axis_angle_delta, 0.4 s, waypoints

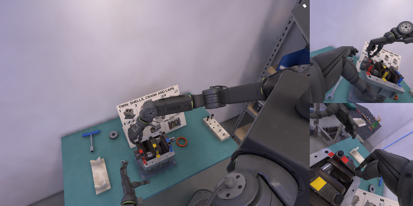R 528 102 227, 0 0 -100, 30 96 0, 2, tips 14 29 105, 13 51 106, 6 37 59, -8 35 52, -18 34 47. L 417 206 226, 13 -92 -36, -98 -7 -20, 81, tips 12 25 95, 18 -104 95, 3 -104 96, -10 -104 93, -24 -101 75. Base. Camera 138 363 976, 48 -50 -72, -75 -66 -4

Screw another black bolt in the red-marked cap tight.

right position: 0.0 0.0 0.0; gripper: 1.0; thumb: -0.3 -0.5 -0.1; index: 0.4 0.4 -0.1; middle: 0.0 0.0 -0.1; ring: 0.0 0.0 -0.1; little: 0.0 0.0 0.0
left thumb: 0.1 0.1 -0.1; index: 0.0 0.0 0.0; middle: 0.0 -0.1 0.0; little: 0.0 0.0 0.1
base: 0.0 0.0 0.0
